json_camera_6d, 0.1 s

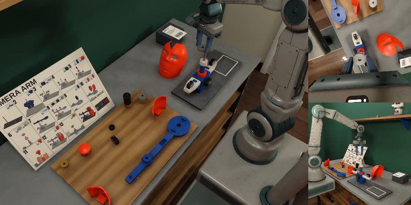R 195 -225 1034, -1 63 77, -59 -63 51, 39. Base. Camera 946, 0 -63 -78
{"arm": {"position": [0.195, -0.225, 1.034], "rotation": [-0.806, 0.454, -0.381, -0.592, -0.627, 0.507], "gripper": 0.039}, "base": [0.000, 0.000, 0.000]}

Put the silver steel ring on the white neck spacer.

{"arm": {"position": [0.195, -0.223, 1.038], "rotation": [-0.807, 0.456, -0.376, -0.591, -0.631, 0.503], "gripper": 0.029}, "base": [0.000, 0.000, 0.000]}
